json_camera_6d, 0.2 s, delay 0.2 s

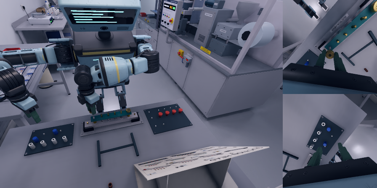R -500 108 623, -5 77 63, -88 -33 33, 52. L -255 84 692, -6 77 63, 76 45 -47, 26. Base. Camera 657, 6 -77 -63
{"right": {"position": [-0.500, 0.108, 0.623], "rotation": [-0.468, 0.540, -0.700, -0.882, -0.333, 0.333], "gripper": 0.052}, "left": {"position": [-0.255, 0.084, 0.692], "rotation": [0.645, -0.449, 0.618, 0.762, 0.445, -0.471], "gripper": 0.026}, "base": [0.000, 0.000, 0.000]}

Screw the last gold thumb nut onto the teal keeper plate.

{"right": {"position": [-0.500, 0.108, 0.623], "rotation": [-0.468, 0.540, -0.700, -0.882, -0.333, 0.333], "gripper": 0.052}, "left": {"position": [-0.258, 0.109, 0.713], "rotation": [0.645, -0.450, 0.617, 0.761, 0.446, -0.471], "gripper": 0.001}, "base": [0.000, 0.000, 0.000]}
